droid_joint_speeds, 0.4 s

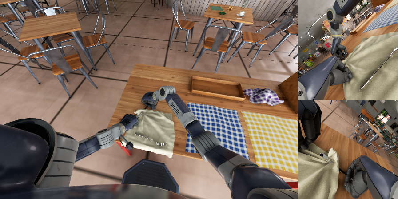R joints -10 39 -34 56 44 -60 -40, 514 109 -4, 0 0 -100, 33 95 0, 0, tips 18 37 107, 20 52 107, 6 45 63, -10 42 56, -22 41 51. L joints -72 -50 31 116 -17 -26 50, 354 151 12, 27 -12 -96, -88 36 -30, 0, tips 12 -65 115, 19 -46 122, 4 -42 121, -13 -47 122, -28 -48 110. Torso joints 589. Base. Head 12 54. Camera 102 16 660, 57 12 -81, 20 -98 0

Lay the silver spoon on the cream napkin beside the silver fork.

[0.00, 0.06, 0.02, -0.10, 0.05, 0.01, -0.07, 1.00, 0.000, 0.000, 0.000, 0.000, 0.000, 0.000, 0.000, 0.000, 0.000, 0.000, 0.000, 0.000, 0.000, 0.000, 0.000, 0.00, 0.00, 0.00, 0.00, 0.00, 0.00, 0.00, 1.00, 0.000, 0.000, 0.000, 0.000, 0.000, 0.000, 0.000, 0.000, 0.000, 0.000, 0.000, 0.000, 0.000, 0.000, 0.000, 0.000, 0.000, 0.000, 0.000, 0.00, 0.00]
